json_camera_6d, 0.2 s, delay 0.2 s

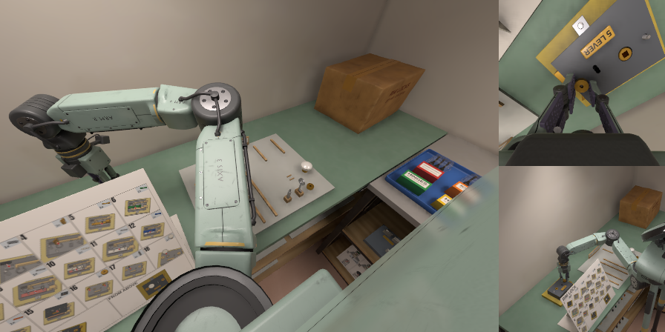R -425 61 554, -1 67 74, -99 -12 10, 23. Base. Head -30 48. Camera 534, 0 -67 -74
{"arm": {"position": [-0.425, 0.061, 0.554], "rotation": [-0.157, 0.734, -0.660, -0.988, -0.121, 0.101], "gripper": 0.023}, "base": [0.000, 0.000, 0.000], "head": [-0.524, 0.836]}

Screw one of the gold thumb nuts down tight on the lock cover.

{"arm": {"position": [-0.425, 0.062, 0.553], "rotation": [-0.315, 0.706, -0.634, -0.949, -0.238, 0.206], "gripper": 0.013}, "base": [0.000, 0.000, 0.000], "head": [-0.524, 0.836]}
